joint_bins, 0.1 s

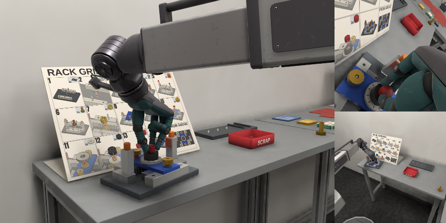R joints -12 84 165 -36 -90 100, 699 25 85, 0 0 -100, 6 -100 0, 12, tips 15 34 122, 23 60 122, 5 61 123, -8 28 66, -17 31 58. Torso joints 713. Camera 166 489 280, 71 -69 -16, -70 -71 -1

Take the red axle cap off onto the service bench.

128 128 128 128 128 128 1 128 128 128 128 128 128 128 128 128 127 128 127 128 128 127 128
